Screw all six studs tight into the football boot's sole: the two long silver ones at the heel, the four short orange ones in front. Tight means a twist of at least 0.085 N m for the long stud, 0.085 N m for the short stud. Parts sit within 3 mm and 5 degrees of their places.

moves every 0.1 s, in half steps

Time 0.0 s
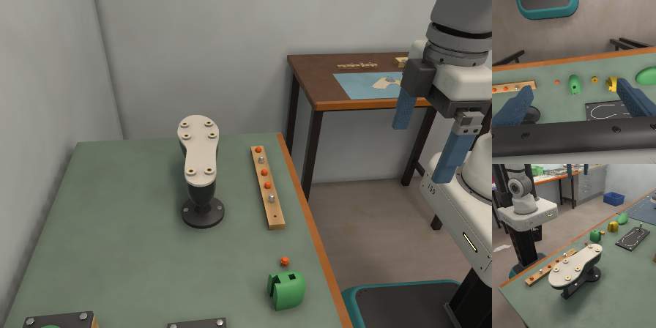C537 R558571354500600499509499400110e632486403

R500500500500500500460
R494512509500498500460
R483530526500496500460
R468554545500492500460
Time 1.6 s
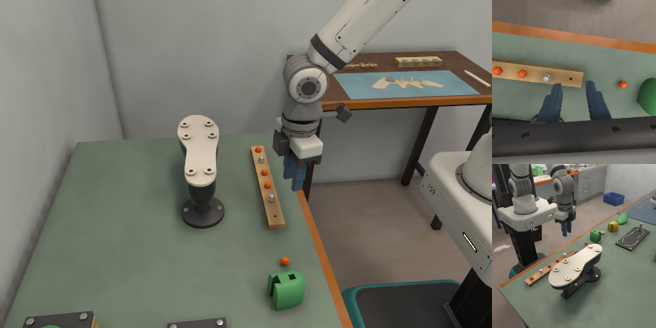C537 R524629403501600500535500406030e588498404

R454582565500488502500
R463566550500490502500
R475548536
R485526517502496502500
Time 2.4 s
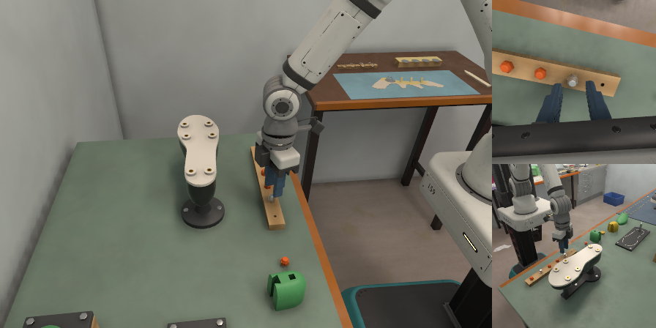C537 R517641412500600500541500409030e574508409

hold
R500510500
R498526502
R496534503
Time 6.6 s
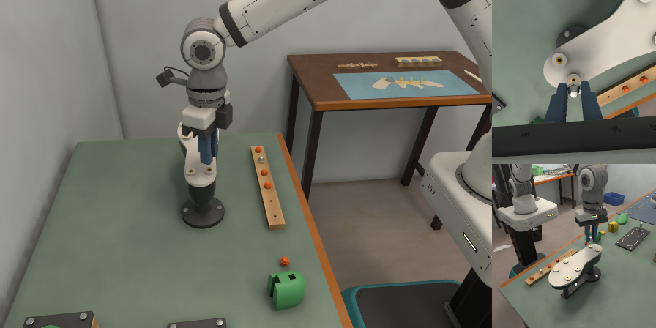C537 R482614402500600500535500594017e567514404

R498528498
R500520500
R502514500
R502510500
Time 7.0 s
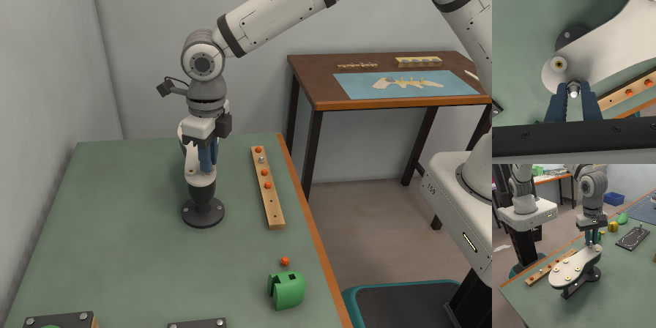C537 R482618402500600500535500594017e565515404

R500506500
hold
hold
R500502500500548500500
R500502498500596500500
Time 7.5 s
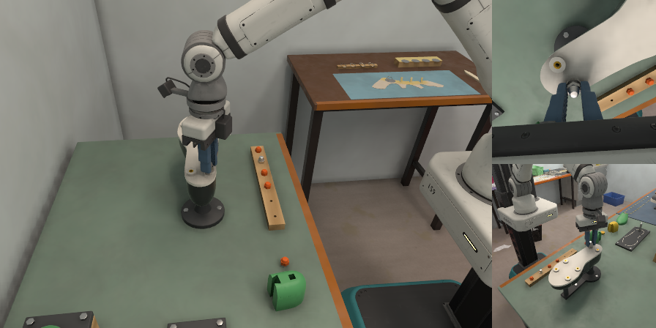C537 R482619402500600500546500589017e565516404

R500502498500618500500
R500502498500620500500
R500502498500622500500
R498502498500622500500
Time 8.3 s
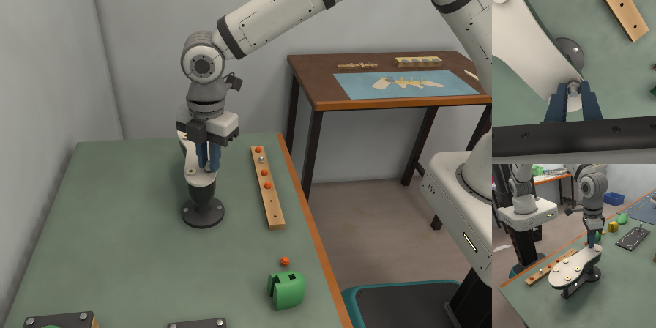C537 R482619402500600500582500442017e565516404

R498502498500622502500
R498502498500622502500
R498502498498622502500
R498502500498622502500
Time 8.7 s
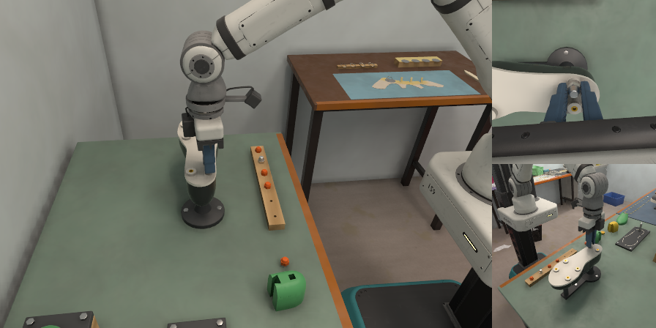C537 R482619402500600500509500400017e565516404

R498500500500622502500
R498500500500620500500
R498500500500620502500
R498500500500622502500
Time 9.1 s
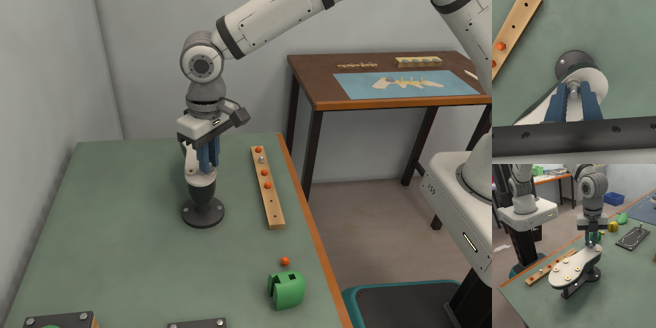C537 R482619402501600500431500428017e564516404

R498500500500622502500
R498500500500620502500
R498500500500620502500
R498500500500622502500
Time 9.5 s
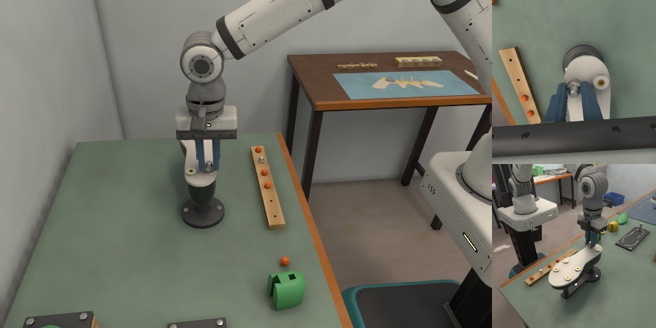C537 R482619402501600500400501506017e564516404

R498500500500622502500
R498500500500620502500
R498500500500620502500
R498500500500614502500
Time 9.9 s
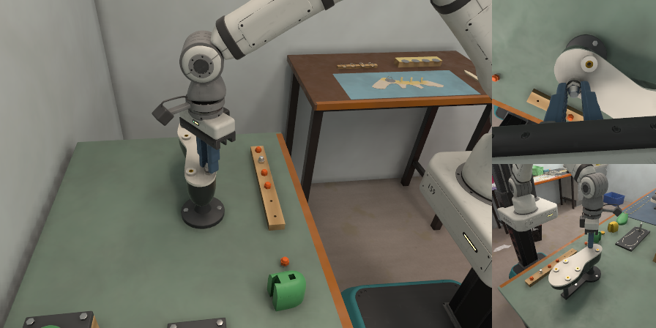C537 R482619402501600500439501580017e564516404

R498500500500574502500
R500500500500530502500
hold
hold
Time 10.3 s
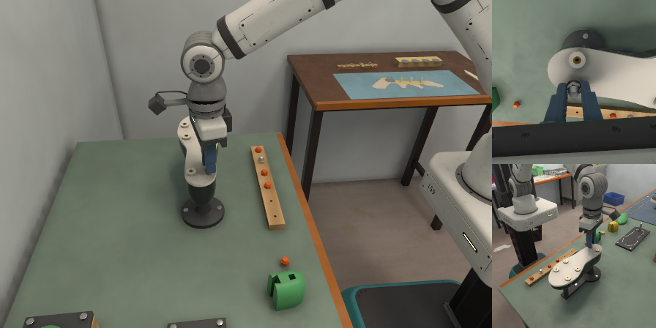C537 R482619402500600500469500595017e565516404

R500500500500500500514
R500500500500500500507
hold
hold
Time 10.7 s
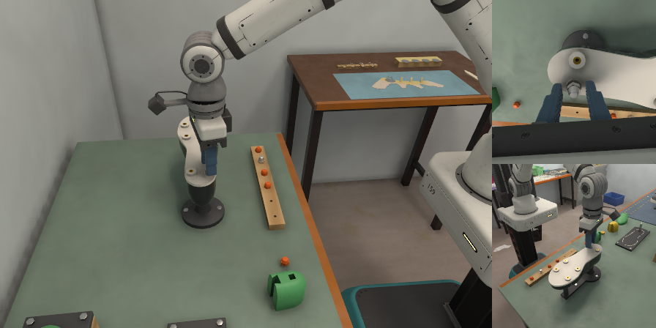C537 R482619402500600500469500595030e565516404

hold
hold
R500500500500492500500
R500500500500452500500
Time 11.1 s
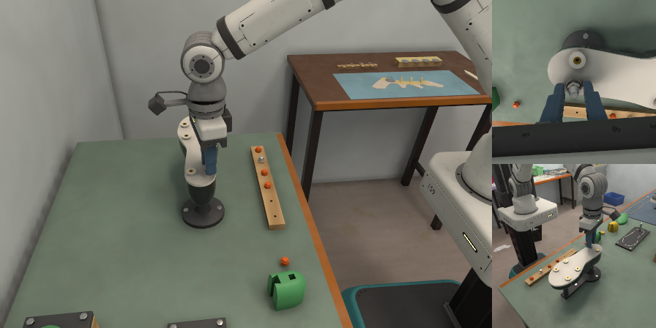C537 R482619402500600500467500594024e565516404

R500500500500406500500
R500498500500382500500
R500498500500378500500
R500498500500380500500
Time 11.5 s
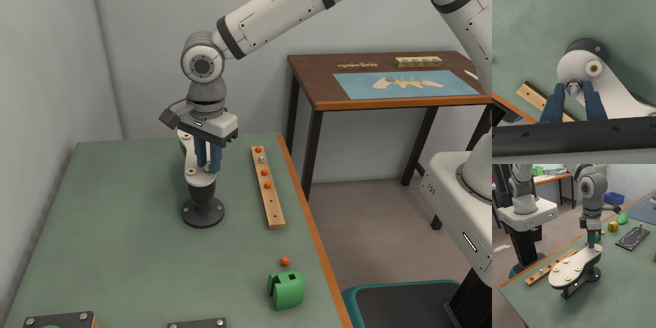C537 R482619402500600500411500546024e565516404

R500500500500380500500
R500500500500378498500
R500500500500378498500
R500500500500378500500
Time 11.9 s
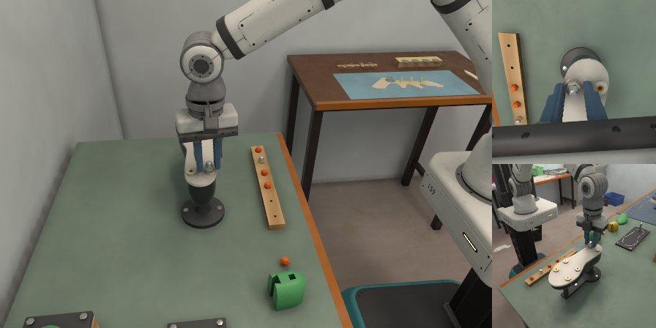C537 R482619402500600500407500462024e564516404

R500500500500378500500
R500498500500378500500
R500498500500378500500
R502498500500380500500
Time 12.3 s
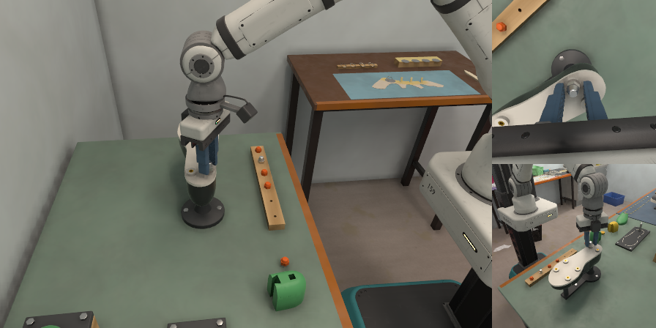C537 R482619402500600500470500405024e565516404

R502500500502380500500
R500500500502378500500
R500500500500378498500
R500498502500378498500
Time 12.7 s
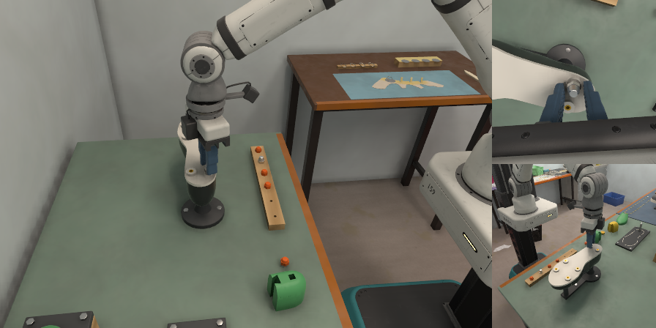C537 R482619402500600500553500415024e565516404

R500500500500378500500
R500500500500378500500
R500498500500378500500
R500498500500380500500
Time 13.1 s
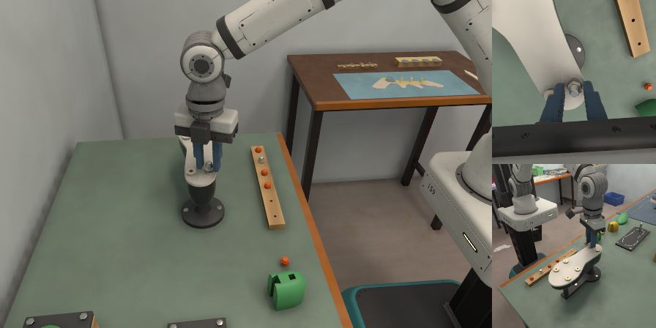C537 R482619402500600500599500487024e565516404

R500498500500380500500
R500500500500378500500
R500500500500386500476
R502500500500426500500
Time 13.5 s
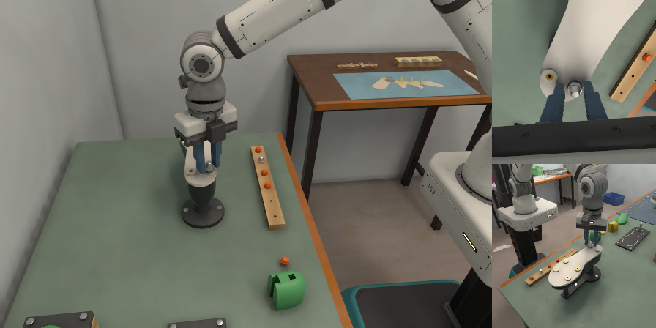C537 R482619402500600500575500566024e565516404

hold
R500500500500496500500
R500500498500508500500
R500500498500548500500
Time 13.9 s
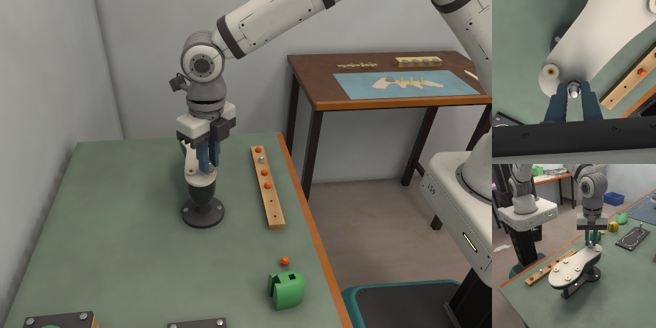C537 R482619402500600500568500574017e565516404

R500500498500594500500
R500500498500618502500
R500498498500622502500
R498498498500622500500
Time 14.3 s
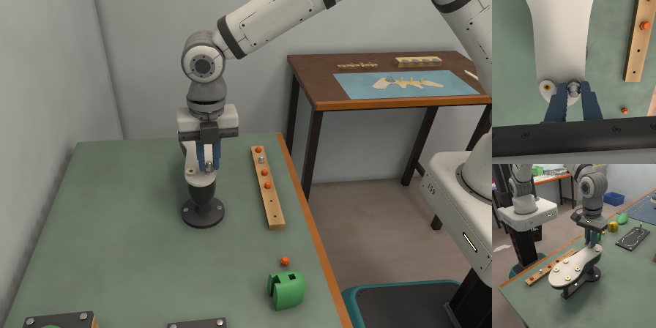C537 R482619402500600500600500509017e565516404

R498498498500624500500
R498498498500624502500
R498498498500624502500
R498498498500624502500
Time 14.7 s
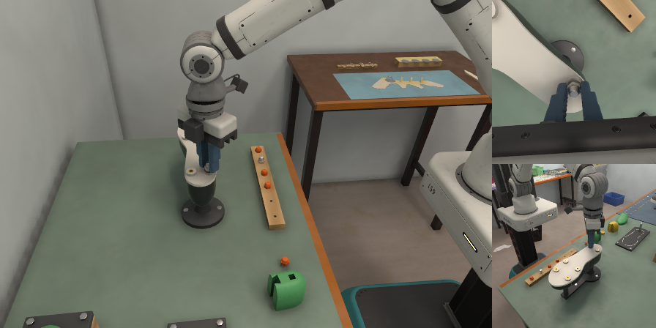C537 R482619402501600500571500429017e564516404

R498498498500624502500
R498498498500622502500
R498498498500622502500
R498498500500624502500
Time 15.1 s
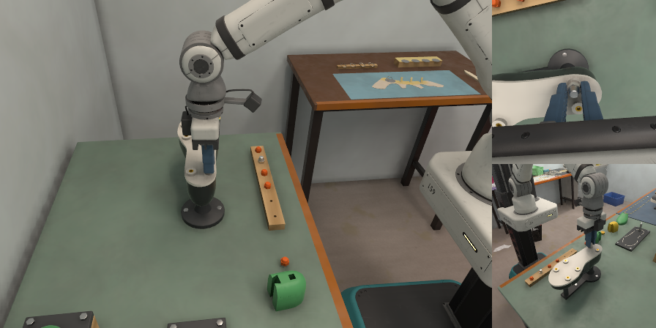C537 R482619402501600500492500400017e564516404

R498498500500624502500
R498498500500624502500
R498498500500624502500
R498498500500624502500
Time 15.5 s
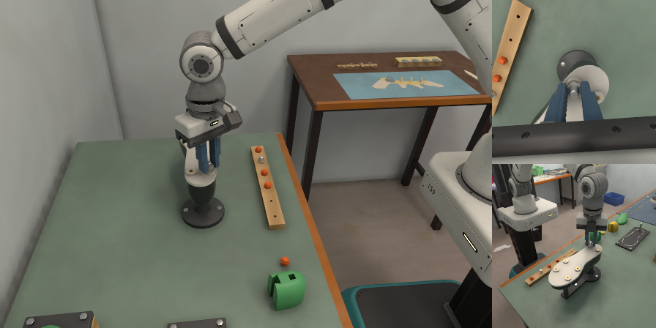C537 R482619402501600500418501442017e564516404

R498498500500624502500
R498498500500624502500
R498498500500622502500
R498498500500622502500
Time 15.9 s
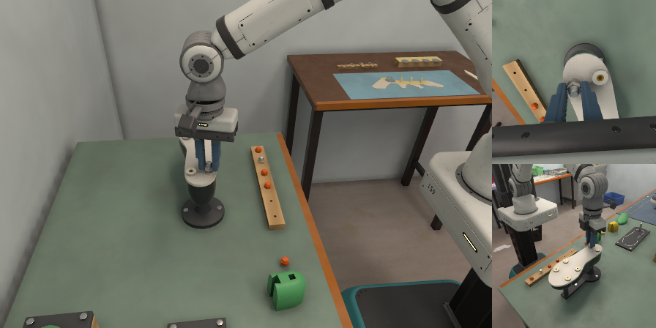C537 R482619402501600500404501526017e564516404

R498498500500622502500
R498498500500622502500
R498498500502614502500
R498498500502574502500
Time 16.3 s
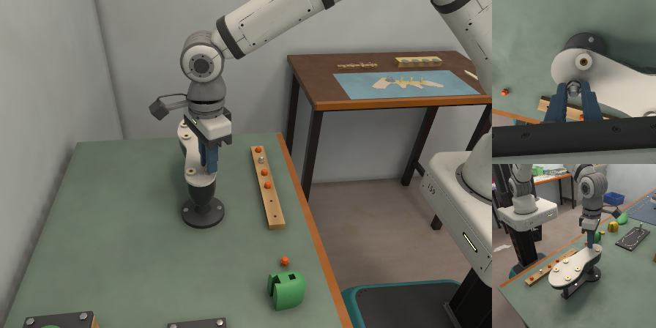C537 R482619402500600500456500590017e564516404

R500498500500530502500
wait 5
R500496500
hold
hold
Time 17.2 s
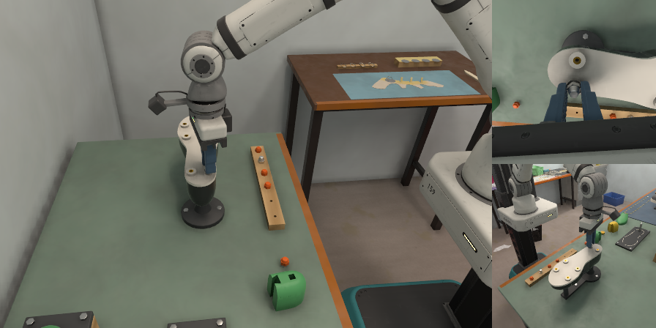C537 R482619402500600500468500595017e565516404

R500496500500500500515
R500496500500500500507
hold
R500498500
R500500500500474500500
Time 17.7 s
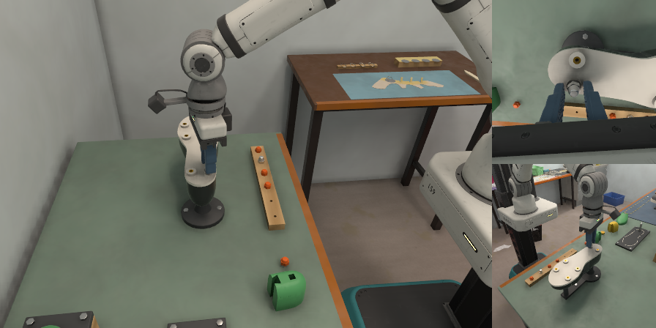C537 R482618402500600500468500595024e565516404

R500500500500428498500
R502500500500392498500
R502502500500380500500
R500500500500378500500
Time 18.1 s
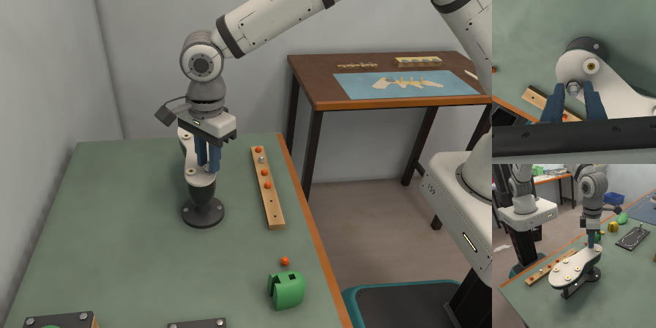C537 R482619402500600500417500556024e565516404

R500498500500378500500
R500500500500378498500
R502500500500378498500
R500500500500378500500
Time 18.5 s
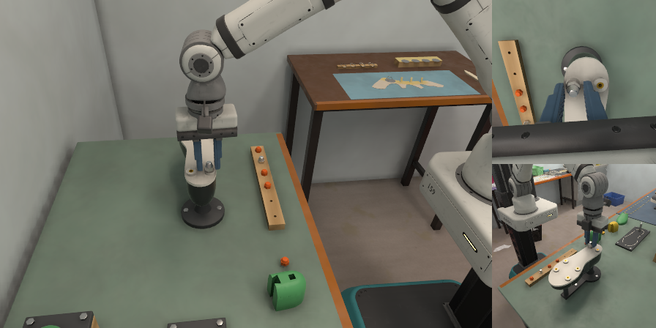C537 R482618402500600500404500472024e565516404

R500500500500380500500
R500500500500380500500
R500500500500378500500
R500500502500378500500
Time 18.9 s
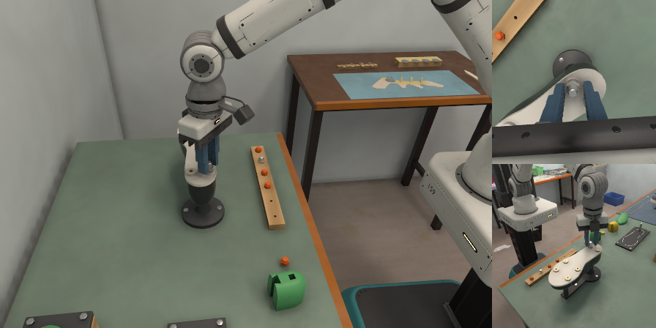C537 R482619402500600500459500409024e565516404

R500498502500378498500
R500498500502378498500
R500500500502378500500
R502500500500378500500
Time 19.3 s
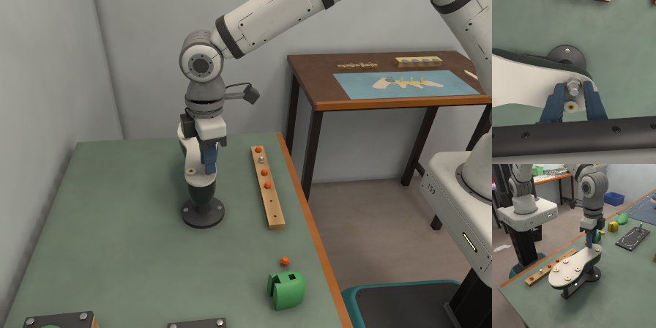C537 R482619402500600500544500410024e565516404

R502500500500380500500
R500500500500380500500
R500500500500378500500
R500498500500378498500
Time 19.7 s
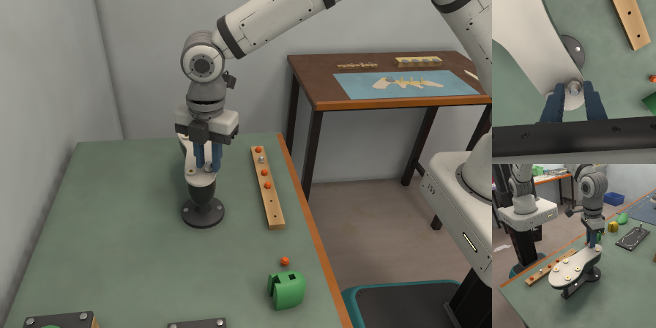C537 R482619402500600500597500476024e565516404

R500500500500378498500
R500500500500378500500
R500500500500378500500
R502498500500404500476
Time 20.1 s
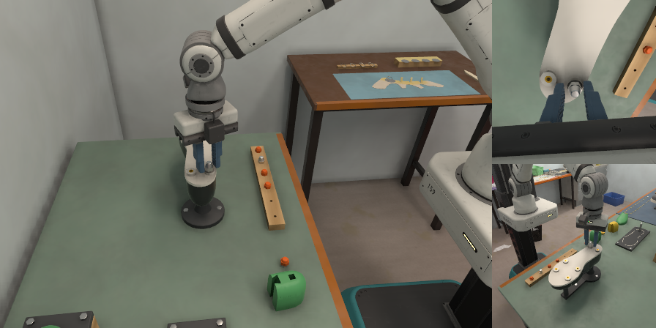C537 R482619402500600500581500559024e565516404

R500500500500452500500
hold
hold
R500500498500500500500
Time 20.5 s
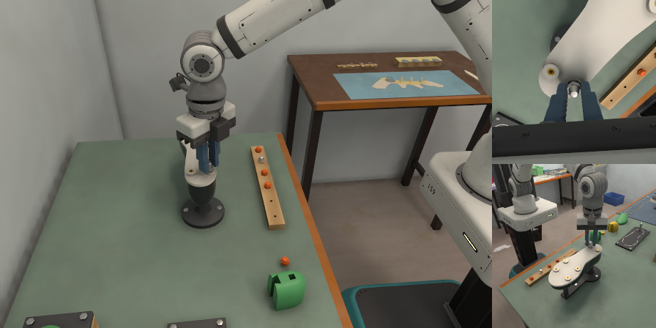C537 R482619402500600500566500575017e565516404

hold
R500500498500526500500
R500500498500574502500
R500500498500608502500
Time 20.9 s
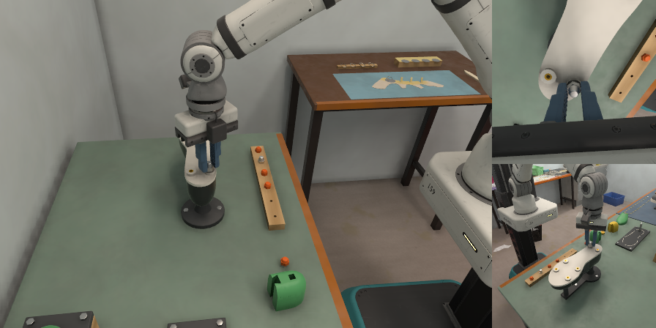C537 R482619402500600500587500550017e565516404

R500500498500620500500
R498500498498624500500
R498500498500624502500
R498500498500624502500
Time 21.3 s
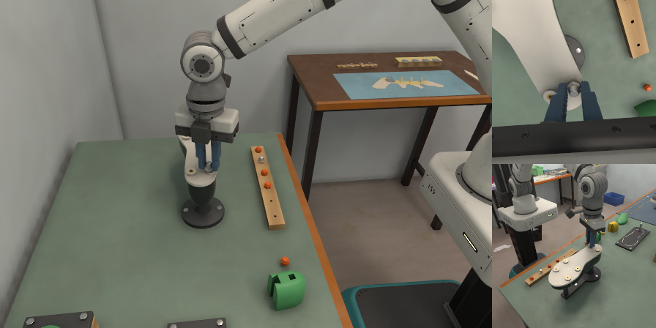C537 R482619402500600501594500466017e565516404

R498498498500624502500
R498498498498624502500
R498498498500624502500
R498498498500624502500
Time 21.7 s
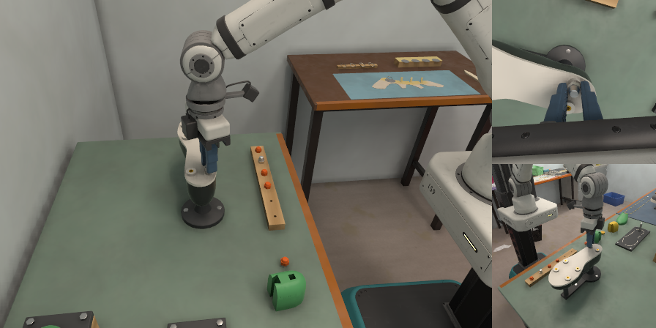C537 R482619402501600500534500406017e565516404

R498498498500624502500
R498498498500624502500
R498498498500624502500
R498498500500624502500
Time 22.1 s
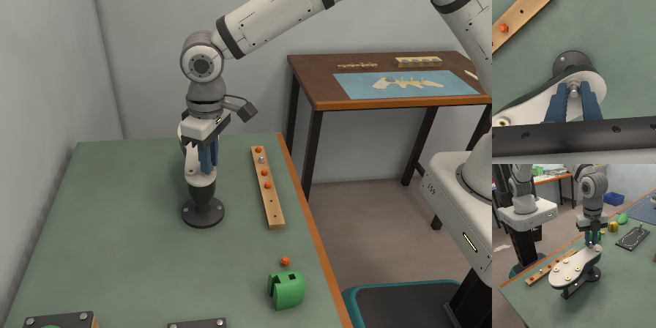C537 R482619402501600500450500413017e564516404

R498498500500624502500
R498498500500622502500
R498498500500622502500
R498498500500624502500
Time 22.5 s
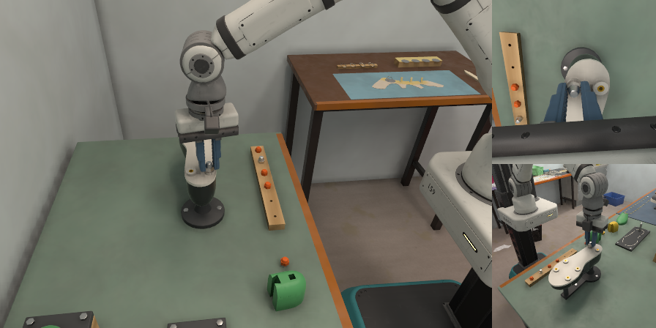C537 R482619402501600500402501482017e565516404

R498498500500624502500
R498498500500622502500
R498498500500622502500
R498498500500622502500
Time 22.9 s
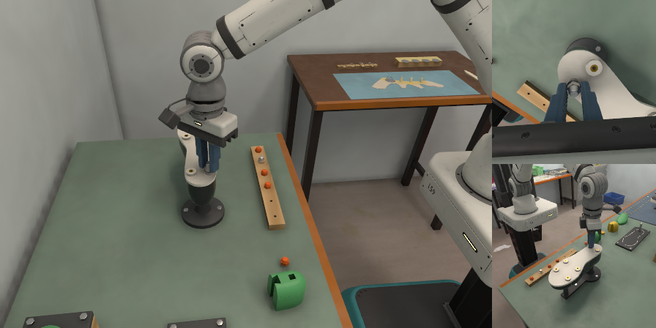C537 R482619402500600500424500565017e565516404

R498498500500622502500
R498498500500596502500
R500498500500550502500
hold
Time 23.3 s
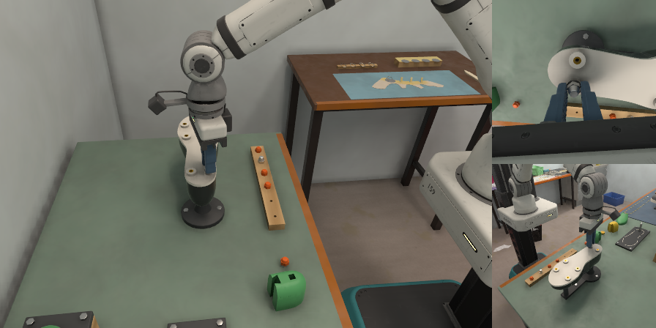C537 R482619402500600500469500595017e565516404

hold
hold
R500498500500500500514
R500498500500500500507
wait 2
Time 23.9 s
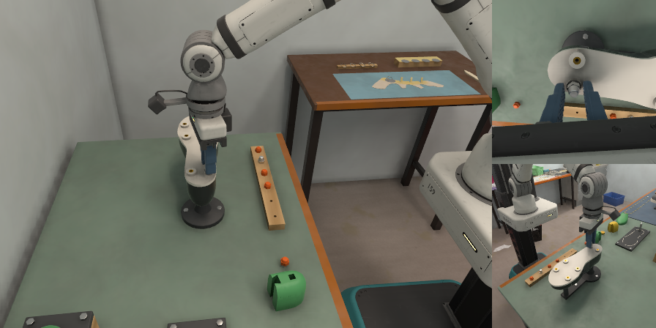C537 R482619402500600500469500595024e565516404

R500500500500474500500
R500500500500428500500
R500500500500392500500
R500500500500380500500
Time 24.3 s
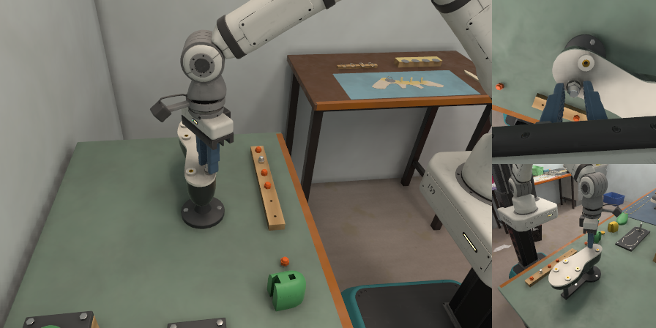C537 R482619402500600500431500573024e565516404

R500500500502378498500
R500500500502378498500
R502500500500378500500
R502500500500378500500
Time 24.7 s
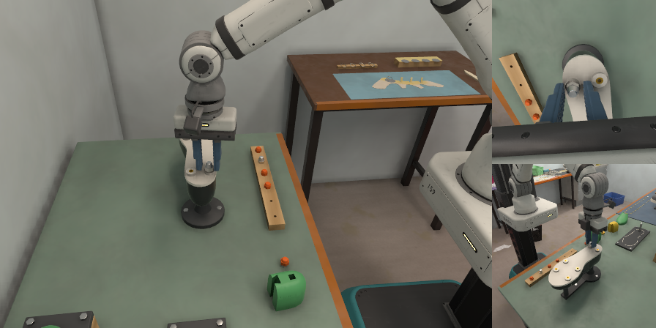C537 R482619402500600500400500494024e565516404

R500498502500378498500
R500500500500378498500
R500500500500380498500
R502500500500380500500
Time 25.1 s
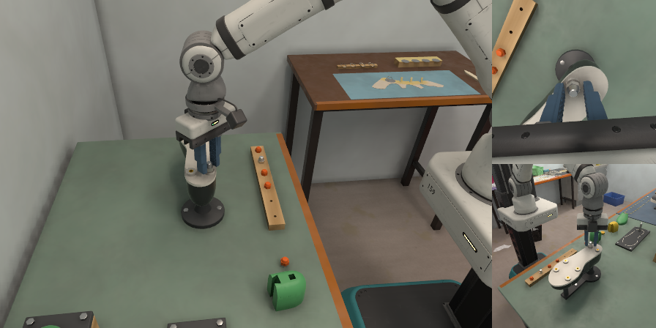C537 R482619402500600500440500420024e565516404

R500500500500378500500
R500500500500378500500
R500498500500378500500
R500498500500378498500
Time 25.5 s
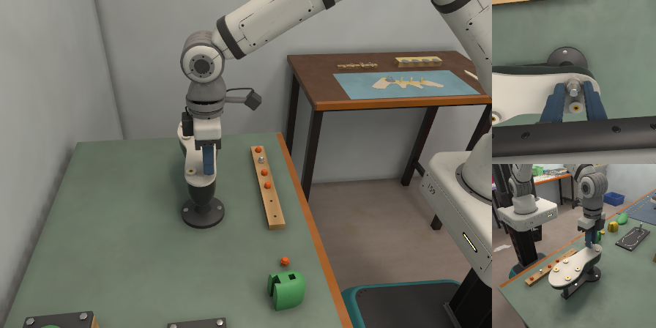C537 R482619402500600500523500403024e565516404

R500500500500378498500
R500500500500378500500
R502500500500378500500
R502498500500380500500
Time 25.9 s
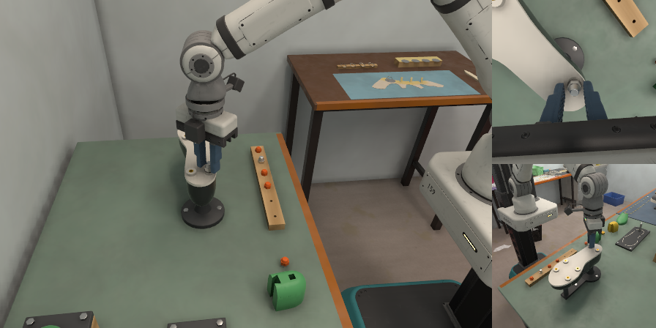C537 R482619402500600500590500456024e565516404

R500500500500380500500
R500500500500378500500
R500500502500378500500
R500500500500378500500
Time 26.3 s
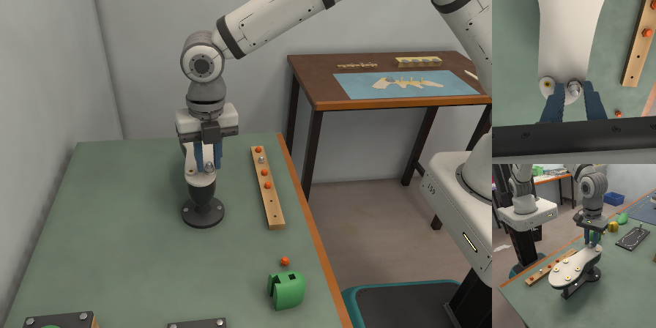C537 R482619402500600500592500540024e565516404

R500500500500404500476
R500500500500450500500
hold
hold
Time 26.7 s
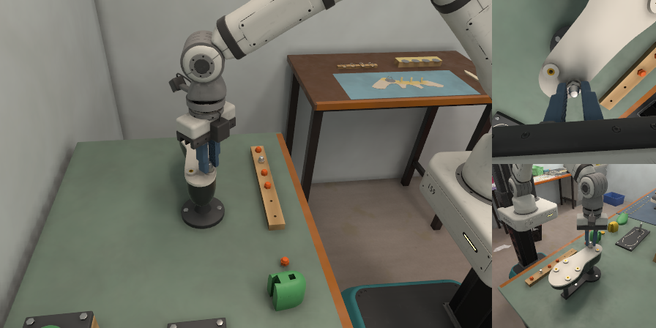C537 R482619402500600500566500575018e565516404

hold
hold
R498498498500528500500
R498498498500574502500
